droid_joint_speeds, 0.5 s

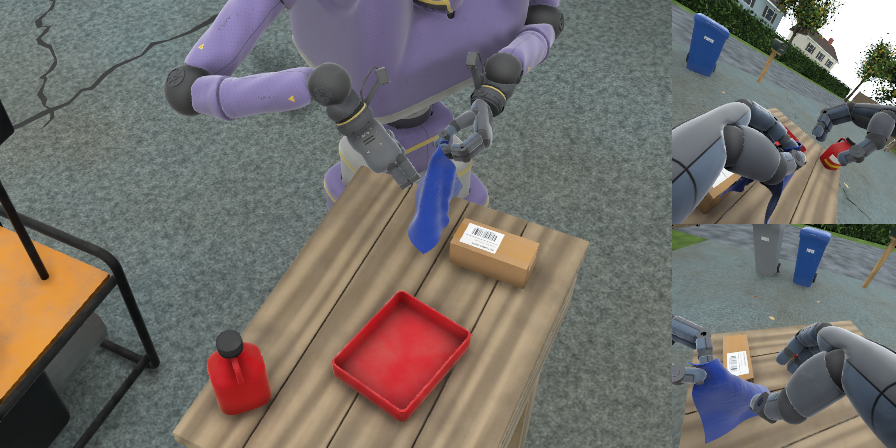R joints 13 63 -9 131 61 -72 60, 412 -287 1040, -6 45 -89, 98 -14 -13, 45, tips 28 9 106, 26 70 106, 7 70 106. L joints 26 -1 -53 99 21 -37 78, 404 -190 1024, -14 -94 -31, -99 14 2, 0, tips 27 -32 105, 26 -46 105, 7 -46 105. Torso joints 409. Camera 1289 -881 2112, -58 30 -75, 52 85 -6

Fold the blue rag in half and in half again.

[-0.57, 0.06, 0.52, -0.10, 0.28, 0.45, -0.23, 0.46, 0.000, 0.000, 0.000, 0.000, 0.000, 0.000, 0.000, 0.000, 0.000, 0.07, -0.03, -0.03, 0.07, -0.12, -0.27, 0.04, 1.00, 0.000, 0.000, 0.000, 0.000, 0.000, 0.000, 0.000, 0.000, 0.000, 0.000]
